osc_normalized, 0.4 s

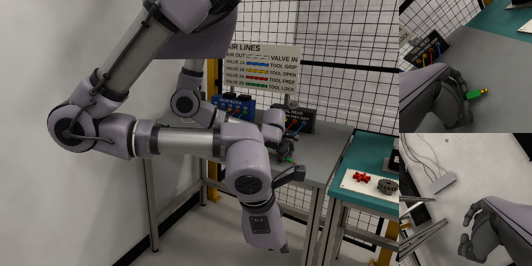R 183 -188 122, 28 79 -55, 11 -59 -80, 5, tips 15 32 109, 22 61 109, 5 43 74, -11 40 66, -27 37 60. L 310 339 -3, 0 0 -100, -53 -84 0, 5, tips 16 -32 108, 22 -60 109, 5 -43 74, -11 -40 66, -27 -38 59. Base. Camera 56 -710 559, -7 92 -39, 100 7 -2

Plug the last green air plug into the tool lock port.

[0.000, 0.000, 0.000, 0.000, 0.000, 0.000, 0.91, 0.000, 0.000, 0.000, 0.000, 0.000, 0.000, 0.000, 0.000, 0.000, 0.000, 0.000, 0.000, 0.000, 0.000, 0.000, 0.004, 0.002, -0.003, 0.000, 0.000, 0.000, 1.00, 0.000, -0.030, 0.000, -0.004, 0.030, 0.001, 0.000, 0.000, 0.000, 0.000, 0.000, 0.000, 0.000, 0.000, 0.000, 0.000, 0.000, 0.000]
